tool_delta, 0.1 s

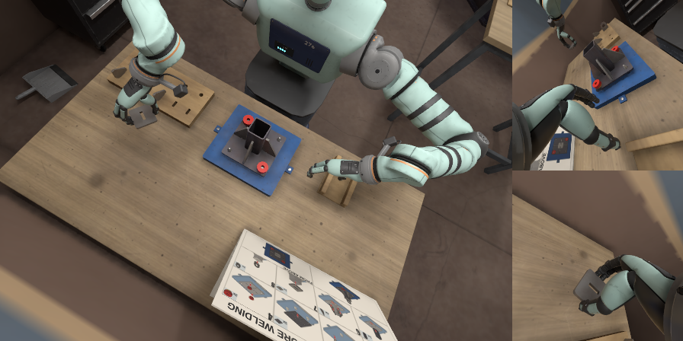R -220 542 305, -1 100 0, -87 -1 -49, 49, tips 13 9 104, 18 70 105, 4 71 105. L 260 572 176, 0 100 0, 99 0 -16, 70, tips 13 2 105, 18 -81 106, 3 -81 105. Base. Camera 690, 11 95 30, 99 -12 0

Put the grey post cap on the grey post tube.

R517471488500500491485t502523496i500485498m500494499 L500500500500500500501i500500500m500500500 B500500500
